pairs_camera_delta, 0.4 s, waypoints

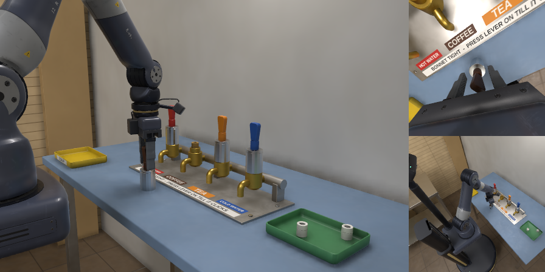R -146 66 1000, 0 98 22, 40 20 -89, 52. Base. Camera 360, 0 -97 -22

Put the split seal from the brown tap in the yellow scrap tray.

position x=+5 y=-69 z=-12 rotation rx=-0.1 ry=+0.0 rz=+0.1 grip=-18 | base forward=+0 left=+0 turn_left=+0.0
